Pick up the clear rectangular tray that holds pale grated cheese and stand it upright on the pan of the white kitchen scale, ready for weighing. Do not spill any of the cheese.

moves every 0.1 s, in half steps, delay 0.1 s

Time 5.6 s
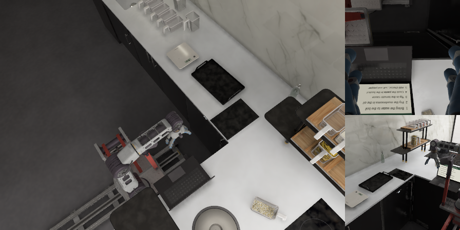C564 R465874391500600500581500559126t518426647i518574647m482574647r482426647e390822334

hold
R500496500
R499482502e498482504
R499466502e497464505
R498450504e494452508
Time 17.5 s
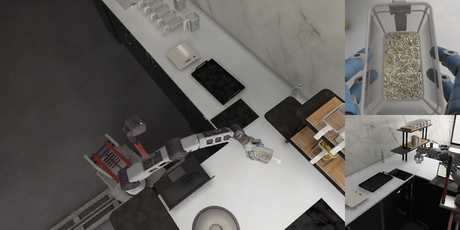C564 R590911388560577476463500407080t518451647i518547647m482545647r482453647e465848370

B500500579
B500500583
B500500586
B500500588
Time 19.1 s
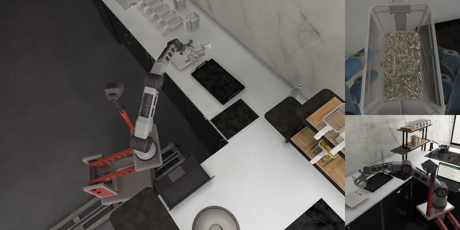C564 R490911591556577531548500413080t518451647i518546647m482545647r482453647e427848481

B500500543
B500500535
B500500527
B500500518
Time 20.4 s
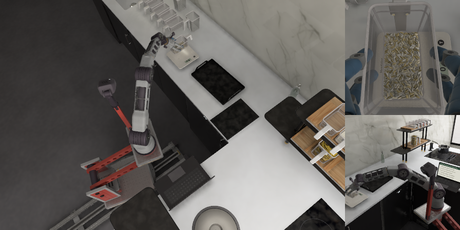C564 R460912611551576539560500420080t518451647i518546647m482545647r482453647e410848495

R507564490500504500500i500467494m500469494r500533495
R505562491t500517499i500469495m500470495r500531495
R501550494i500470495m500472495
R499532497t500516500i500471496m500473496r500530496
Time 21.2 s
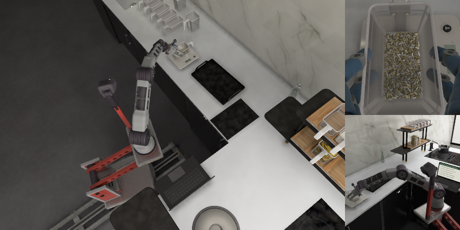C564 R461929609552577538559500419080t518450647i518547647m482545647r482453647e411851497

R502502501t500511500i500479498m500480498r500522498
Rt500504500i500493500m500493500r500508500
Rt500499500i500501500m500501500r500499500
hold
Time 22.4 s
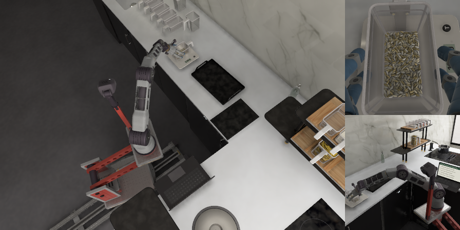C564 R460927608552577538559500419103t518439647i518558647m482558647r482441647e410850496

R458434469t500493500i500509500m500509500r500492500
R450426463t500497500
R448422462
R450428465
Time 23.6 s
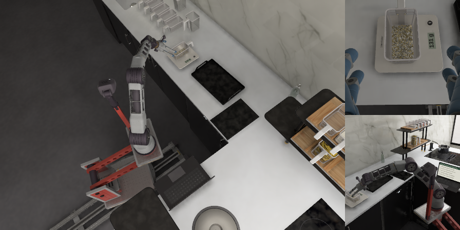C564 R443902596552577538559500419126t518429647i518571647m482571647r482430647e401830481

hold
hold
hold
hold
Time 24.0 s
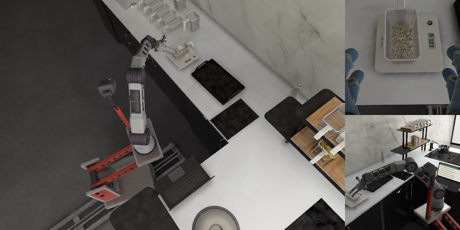C564 R443902596552577538559500419126t518429647i518571647m482571647r482430647e401831481

hold
hold
hold
hold
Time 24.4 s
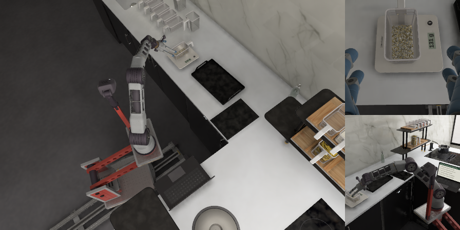C564 R443902596552577538559500419126t518429647i518571647m482571647r482430647e401831481

done
